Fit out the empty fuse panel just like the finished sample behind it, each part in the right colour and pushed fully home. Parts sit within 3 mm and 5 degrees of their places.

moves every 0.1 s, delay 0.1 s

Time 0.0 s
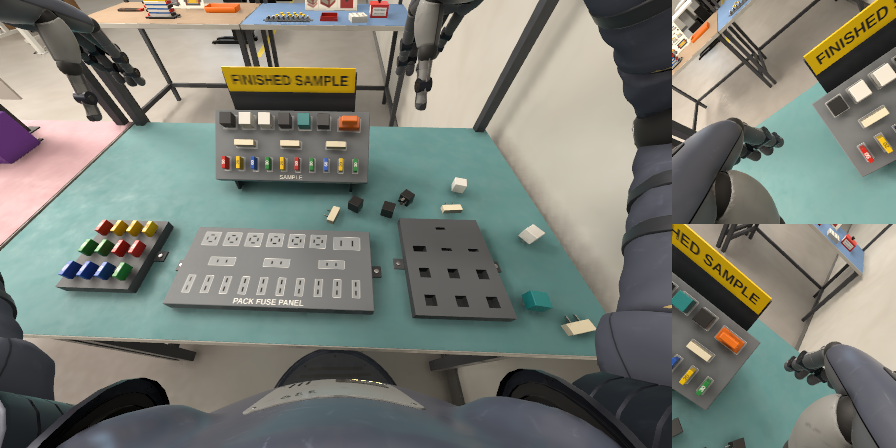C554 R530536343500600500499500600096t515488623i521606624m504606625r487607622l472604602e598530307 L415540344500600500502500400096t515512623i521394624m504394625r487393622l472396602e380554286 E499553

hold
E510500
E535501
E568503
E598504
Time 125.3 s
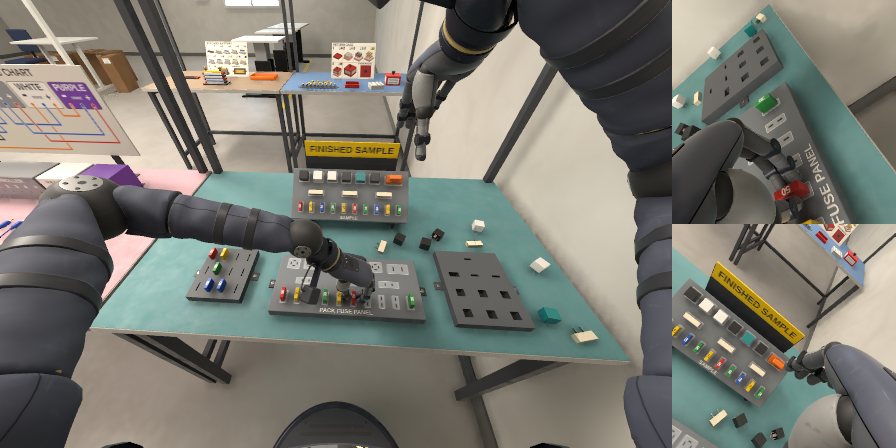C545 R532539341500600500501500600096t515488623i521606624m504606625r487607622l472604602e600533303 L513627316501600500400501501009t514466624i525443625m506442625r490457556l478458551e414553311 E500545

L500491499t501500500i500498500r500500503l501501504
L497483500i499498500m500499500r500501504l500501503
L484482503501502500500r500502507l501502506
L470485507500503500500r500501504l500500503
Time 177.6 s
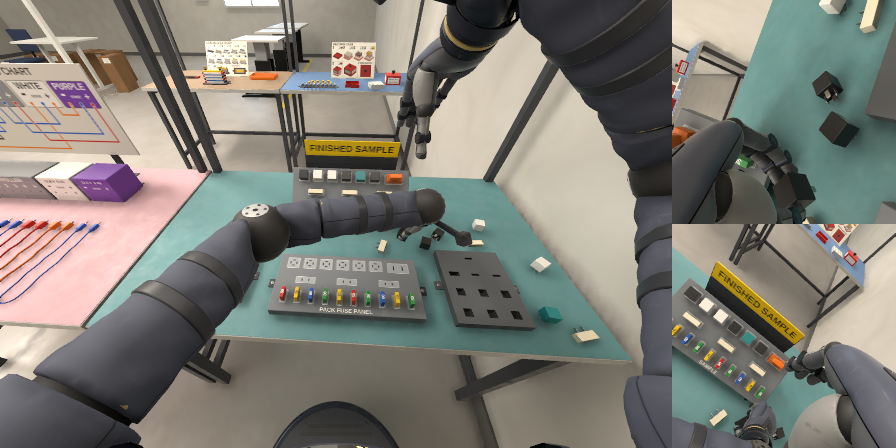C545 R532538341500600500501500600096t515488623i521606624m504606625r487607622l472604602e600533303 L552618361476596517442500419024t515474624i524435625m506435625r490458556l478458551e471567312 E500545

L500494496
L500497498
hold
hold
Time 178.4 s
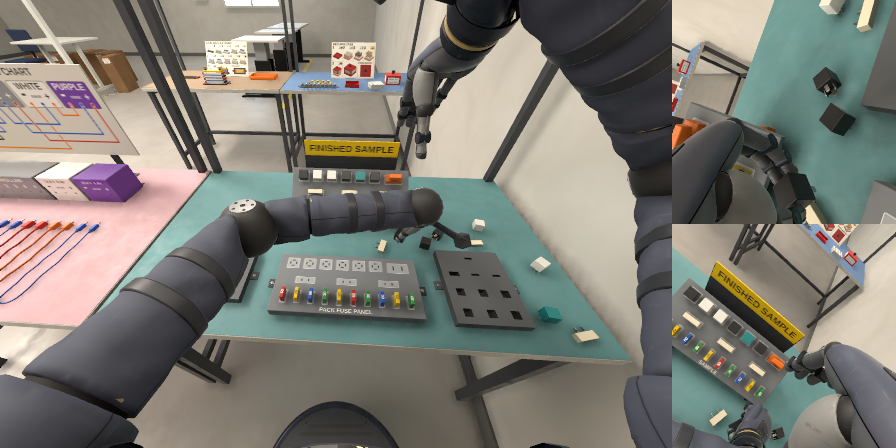C545 R532539341500600500501500600096t515488623i521606624m504606625r487607622l472604602e600533303 L545616355476596517442500419024t515474624i524435625m506435625r490457556l478458550e462566315 E500545

L459495477500499500500e457497506
L457496479499497500500e459496504
L456498487499492501500e463498502
L455501494499488501500e467502499
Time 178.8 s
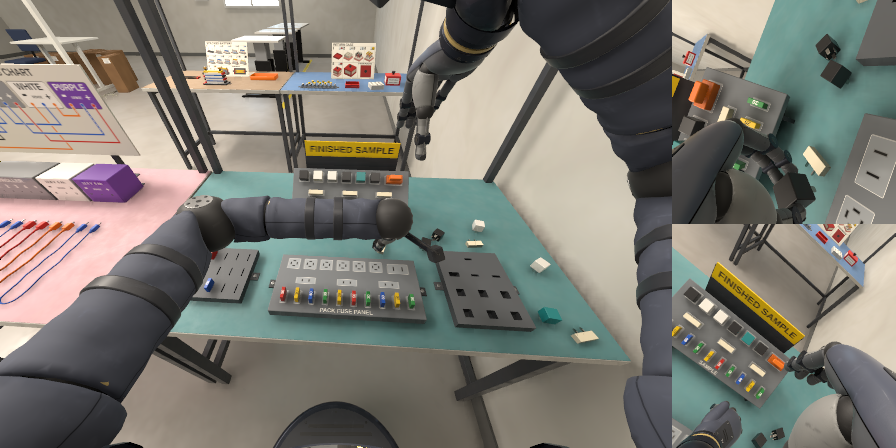C545 R533538341500600500501500600096t515488623i521606624m504606625r487607622l472604602e600533303 L527614347476596516447501415024t515474624i524435625m506435625r490457556l478458550e444566317 E500545

L454501497499486501500e468502497
L453502497499485500500e468501496
L453503497499485500500
L454502497500485501500
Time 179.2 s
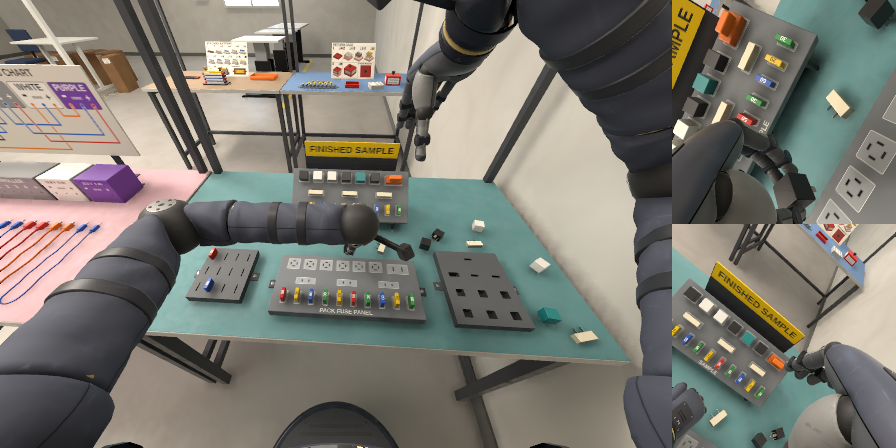C545 R533539341500600500501500600096t515488623i521606624m504606625r487607622l472604602e600533303 L507616346474596510466500406024t515474624i524435625m506435625r490457556l478458550e430567315 E500545

L454501498500485501500
L453501497499485501500
L453501497499486501500e468498490
L454502498500487501500e469497489
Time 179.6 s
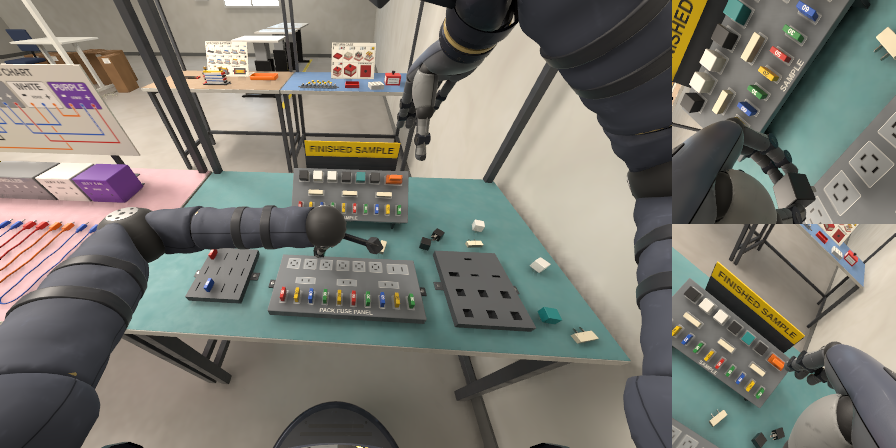C545 R533539341500600500501500600096t515488623i521606624m504606625r487607622l472604602e600533303 L486616344471596504487500401024t515474624i524435625m506435625r490457556l478458550e416568311 E500545

L460507499500491500500e471501487
L469513499499496500500
L481514499
L492512500
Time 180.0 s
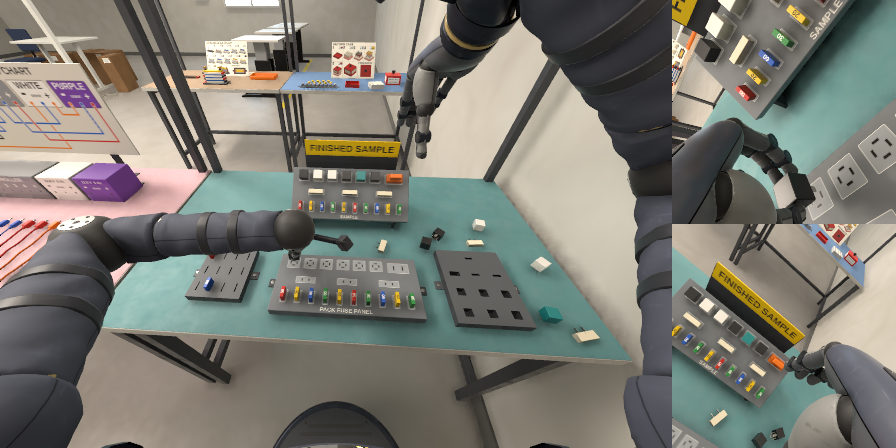C545 R532538341500600500501500600096t515488623i521606624m504606625r487607622l472604602e600532303 L473620344471596501496499400024t515474624i524435625m506435625r490457556l478458550e405569305 E500545

L499508500
hold
hold
hold
L500500500
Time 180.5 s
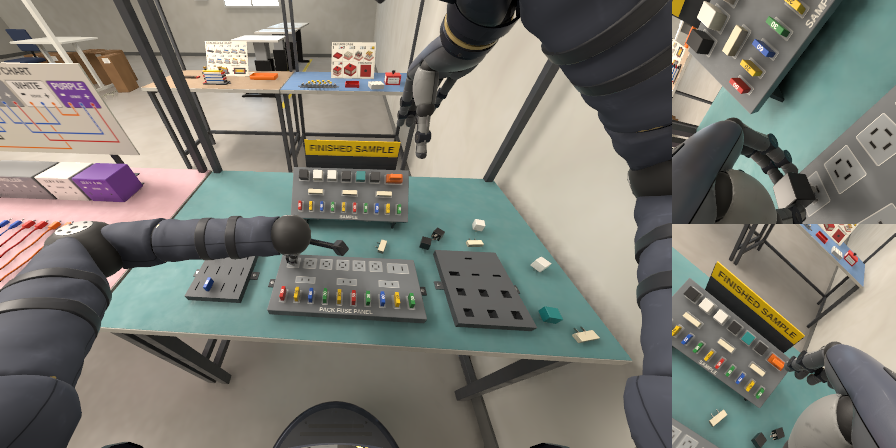C545 R532538341500600500501500600096t515488623i521606624m504606625r487607622l472604602e600532303 L472622343471596501495499400024t515474624i524435625m506435625r490457556l478458550e405570305 E500545

L501501500
hold
hold
hold
L500500500500499501500
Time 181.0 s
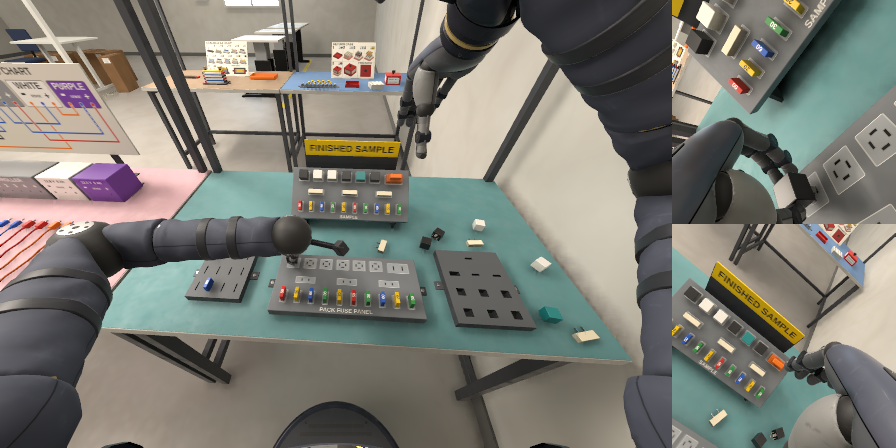C545 R532538341500600500501500600096t515488623i521606624m504606625r487607622l472604602e600532303 L472622344471596501495499400024t515474624i524435625m506435625r490457556l478458550e405570305 E500545

L500501500
hold
L500502499
L500502499
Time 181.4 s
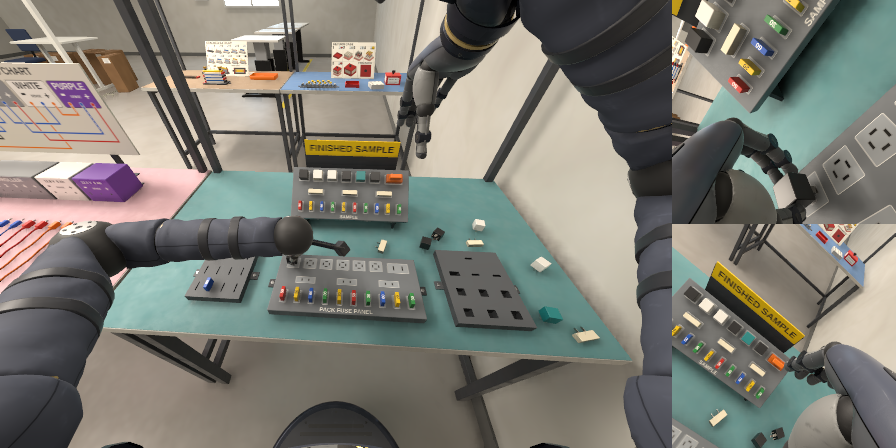C545 R532538341500600500501500600096t515488623i521606624m504606625r487607622l472604602e600532303 L472623343470595500496499400024t515474624i524435625m506435625r490457556l478458550e406570305 E500545

L500502500
L500502500
L500503500
hold
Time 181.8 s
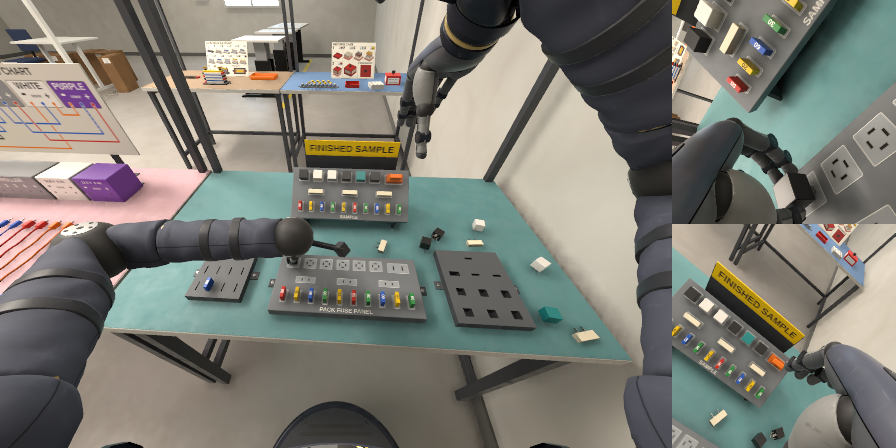C545 R532538341500600500501500600096t515488623i521606624m504606625r487607622l472604602e600532303 L472623344470595501496499400024t515474624i524435625m506435625r490457556l478458550e406571306 E500545

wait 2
L499503500t502480494i499510497m500509496r499500501l500500501
L499505500t503470489i498515495m500513494
L499506499t504469488m500514494
L499505500t504469488i498516495r500499500
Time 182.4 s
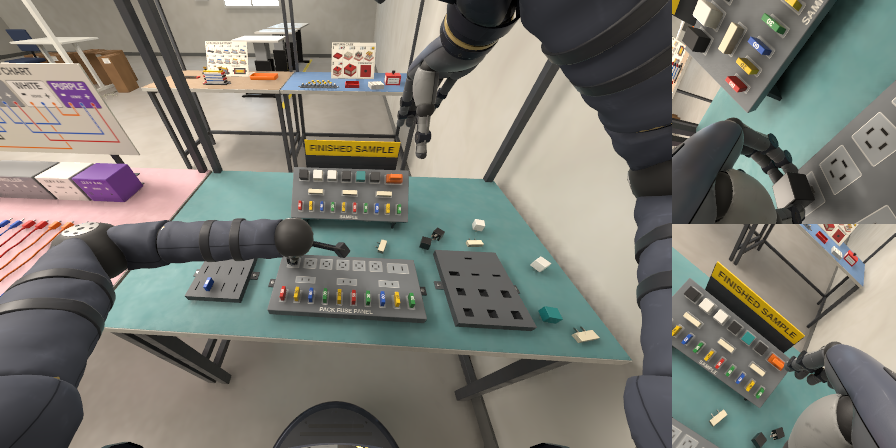C545 R532538341500600500501500600096t515488623i521606624m504606625r487607622l472604602e600532303 L472624344470595501496499400022t514473624i524436625m507435625r490458557l478458551e406571305 E500545

L499506500m499515494r500499499
L499507500
L499509500
L499510500
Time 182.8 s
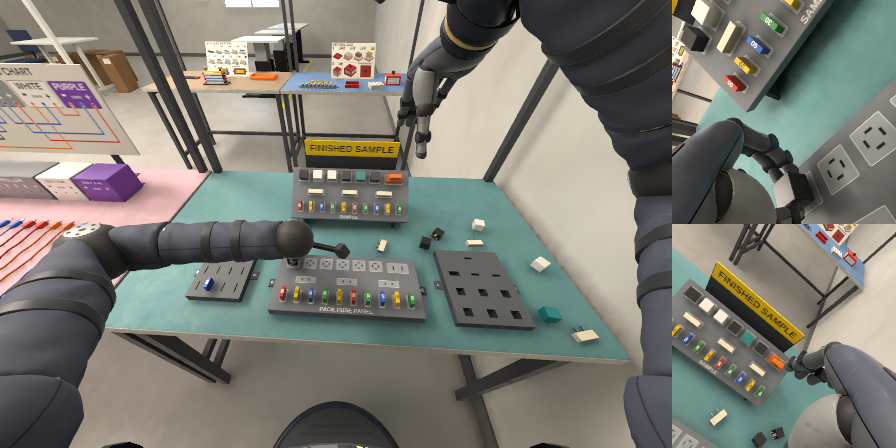C545 R532538341500600500501500600096t515488623i521606624m504606625r487607622l472604602e600533303 L472625344470595501496500400022t514473624i525436625m507435625r490457556l478458551e406572306 E500545

L499510500
L498511500
L498511500
L499511499t506469488i497515495m499514494l500500499
